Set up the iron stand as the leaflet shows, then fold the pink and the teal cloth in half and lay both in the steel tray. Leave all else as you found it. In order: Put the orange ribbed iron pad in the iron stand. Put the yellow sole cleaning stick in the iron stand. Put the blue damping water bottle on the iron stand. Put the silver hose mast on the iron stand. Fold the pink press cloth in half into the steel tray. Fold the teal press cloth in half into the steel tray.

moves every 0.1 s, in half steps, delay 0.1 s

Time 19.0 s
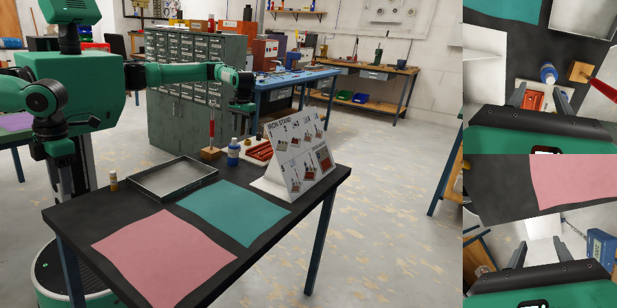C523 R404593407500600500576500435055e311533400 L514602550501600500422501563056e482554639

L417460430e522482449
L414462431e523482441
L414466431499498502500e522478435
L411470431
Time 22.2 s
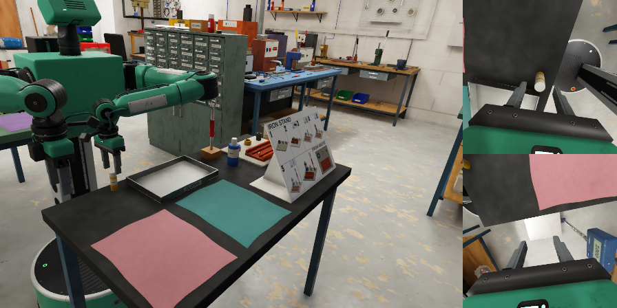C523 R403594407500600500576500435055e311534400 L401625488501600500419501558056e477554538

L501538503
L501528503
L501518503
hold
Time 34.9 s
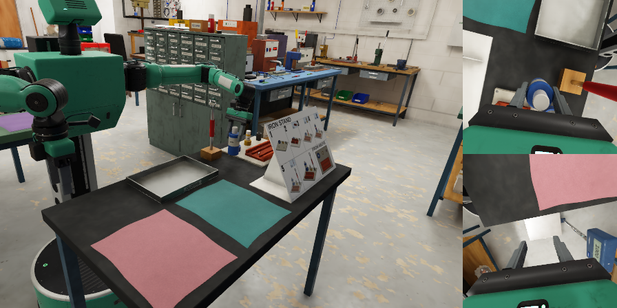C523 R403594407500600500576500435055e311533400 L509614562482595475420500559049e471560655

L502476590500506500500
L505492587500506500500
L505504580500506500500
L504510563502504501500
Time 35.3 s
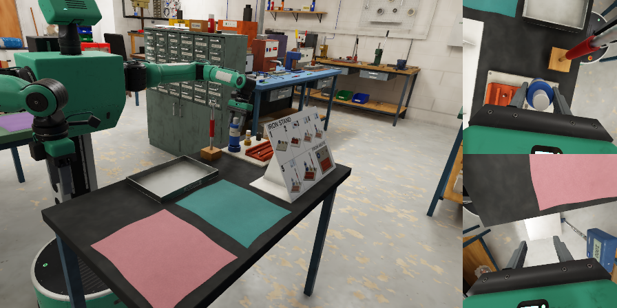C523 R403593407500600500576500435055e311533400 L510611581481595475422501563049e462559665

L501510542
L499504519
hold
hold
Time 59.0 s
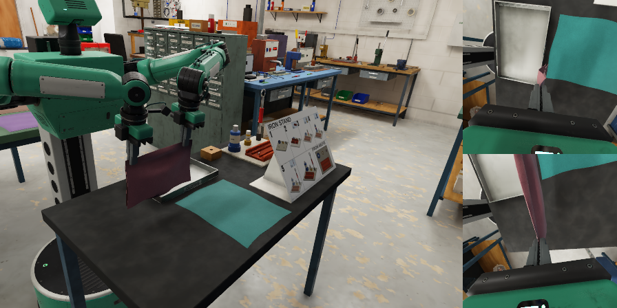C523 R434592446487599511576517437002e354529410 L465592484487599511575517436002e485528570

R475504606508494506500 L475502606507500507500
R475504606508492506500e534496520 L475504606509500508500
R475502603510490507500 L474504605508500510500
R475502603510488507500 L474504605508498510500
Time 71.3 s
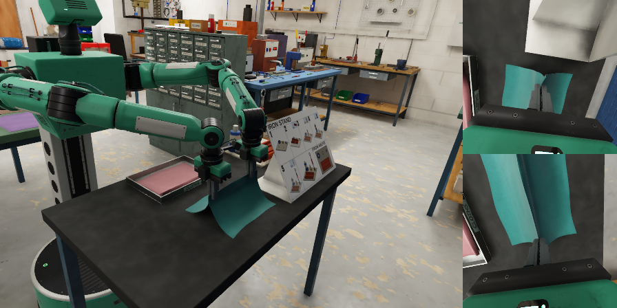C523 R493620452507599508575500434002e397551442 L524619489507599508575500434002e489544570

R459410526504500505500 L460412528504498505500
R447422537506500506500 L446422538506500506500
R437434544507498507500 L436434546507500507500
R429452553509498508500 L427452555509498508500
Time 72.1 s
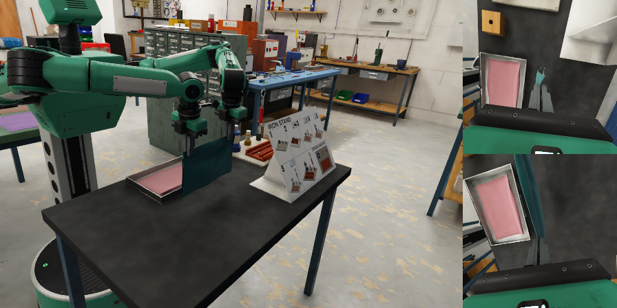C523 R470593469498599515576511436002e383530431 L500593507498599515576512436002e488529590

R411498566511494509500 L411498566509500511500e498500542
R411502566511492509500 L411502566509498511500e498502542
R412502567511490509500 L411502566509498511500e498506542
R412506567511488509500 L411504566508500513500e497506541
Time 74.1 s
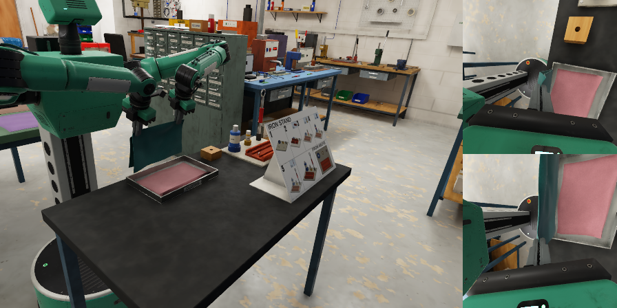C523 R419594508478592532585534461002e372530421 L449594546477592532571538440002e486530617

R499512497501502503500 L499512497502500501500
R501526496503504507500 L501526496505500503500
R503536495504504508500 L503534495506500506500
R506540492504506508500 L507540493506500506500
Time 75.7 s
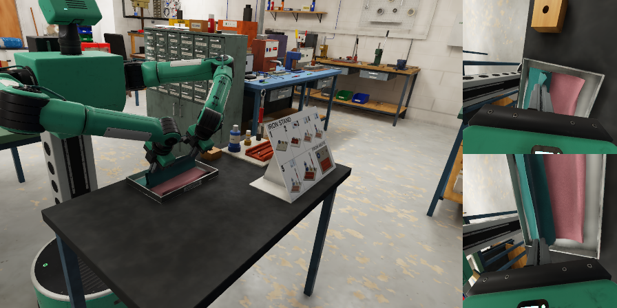C523 R438626493465584542568553449002e381554423 L468626531464584542566554447002e492546593

R529540474503502507500 L529540474505500503500
R529538474504502505500 L529538474505500503500
R527536474502502504500 L528534476503502502500
R519526482 L521526483502502501500
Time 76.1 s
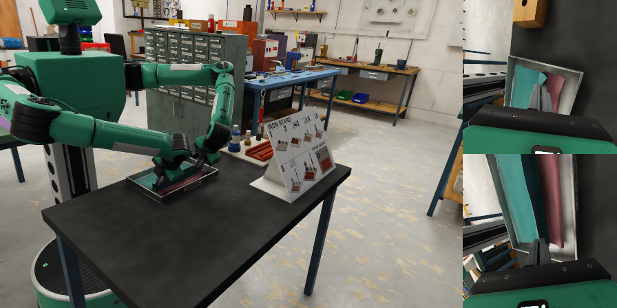C523 R444633488462581544564557449002e384560426 L474634526462581544564557449002e493551586

R512516489501500503500 L512516489502500501500
hold
R498502499500500500500 L498500499
hold
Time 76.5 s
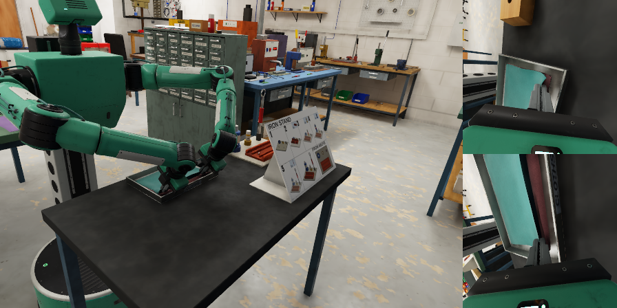C523 R447638485461580545563559450002e386564429 L478638523461580545563559449002e492554582

hold
hold
R493496503500500500510 L493494503500500500510e499496497
R488490507500500500524 L488490507500500500524e499490497
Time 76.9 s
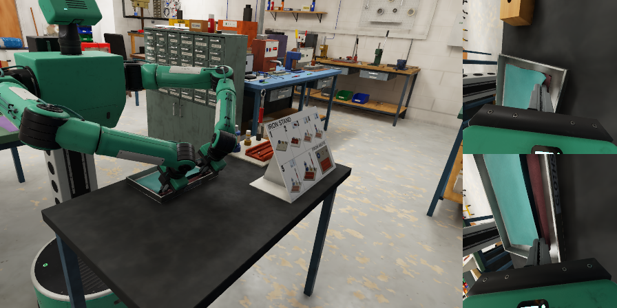C523 R447638485461580545563559450002e386564429 L478638523461580545563559449003e492554582

R484488509 L487486508e500492507
R484488509500500500515 L487486508500500500515e500494507
R488486507 L488484507
R492482504500500500515 L492482504500500500515
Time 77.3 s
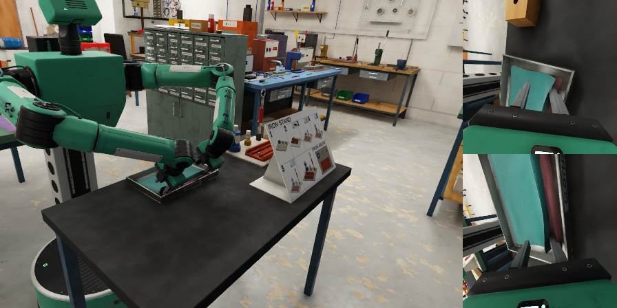C523 R445636487461580545563559450041e385562427 L475636525461580545563559449041e492552584

R498480499 L498480499
R504478493 L503478492
R510470485 L508470484
R513458480499500497500 L513458480498500499500
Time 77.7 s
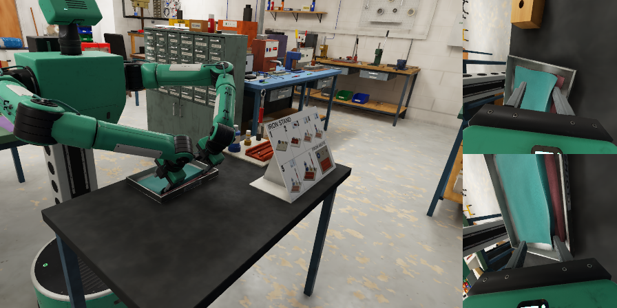C523 R445631486461580545563559450056e385560427 L476631524461580545563559449056e492550585

R514446478496500492500 L516444479494500494500
R515434481491500489524 L515434481491500489524
R512424486485502483500 L512426486487502484500
R512418489483502479500 L509420489483502479500e492448526
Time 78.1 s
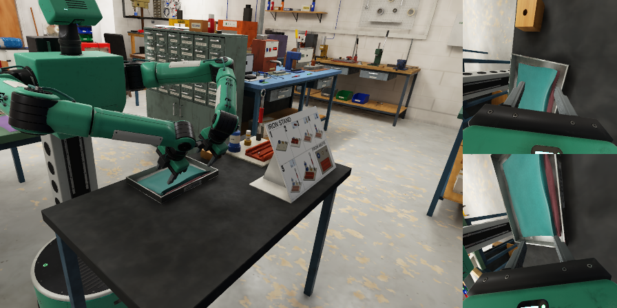C523 R449617482468586540567550446079e383549425 L480618519467586539567551445080e492542587

R511416488481502478500 L509414489479502477500e490444529
R511416488479500477500 L511414488479502477500
R511418488479500477500 L511418488481500478500
R509424489483502479500 L511426491483500479500
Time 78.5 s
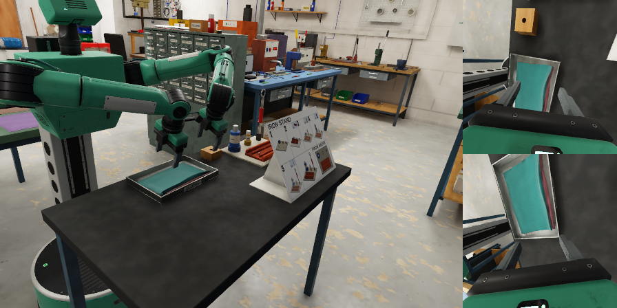C523 R452602480482594528573532440080e380537425 L482602517481594528572532439080e490533593

R507442493487502484500 L507442493487500484500
R503462495491500489500 L503460495491502489500
R502482497 L501480496
R498492499
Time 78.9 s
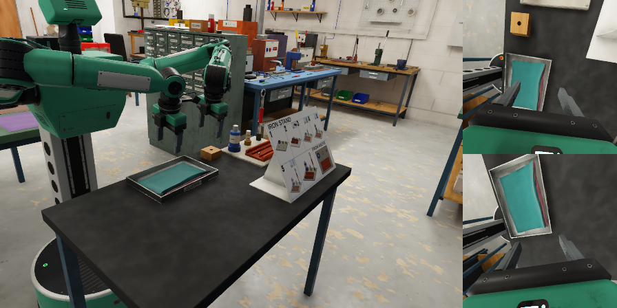C523 R454591478492598519575519437080e376527426 L484591516492598519575519436080e488528598

hold
L497498501
hold
hold
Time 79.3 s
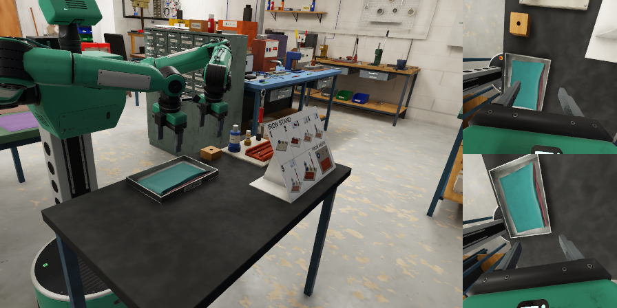C523 R454591478492598519575519437080e376526426 L484591516491598519575519436080e488527598

hold
hold
hold
hold
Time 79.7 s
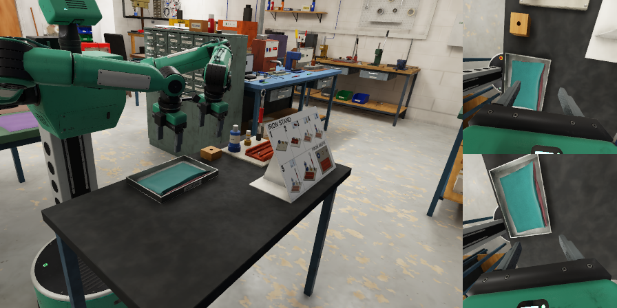C523 R454591478492598519575519437080e376526426 L484591516491598519575519436080e488527598

hold
hold
hold
hold
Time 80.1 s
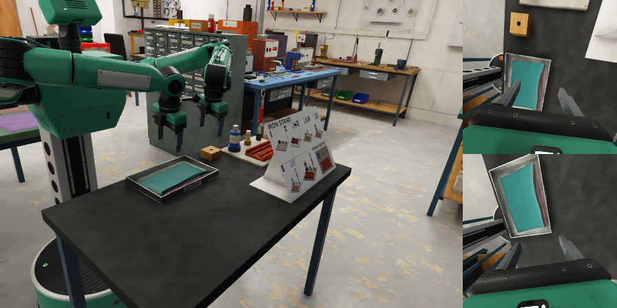C523 R454591478492598519575519437080e376526426 L484591516491598519575519436080e488527598

done
